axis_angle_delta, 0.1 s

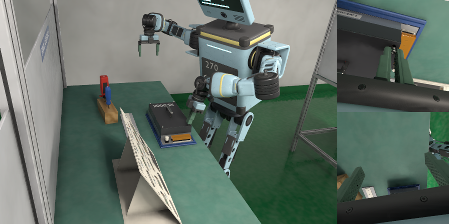R 239 -459 281, 0 0 -100, -94 34 0, 103. L 402 102 103, 25 -11 -96, 41 91 0, 8. Base. Camera 1329 960 806, -60 -66 -46, -76 65 6

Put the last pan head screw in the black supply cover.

right position: 0.0 0.0 0.0
left position: 0.0 0.0 -0.2; gripper: 0.0
base: 0.0 0.0 0.0
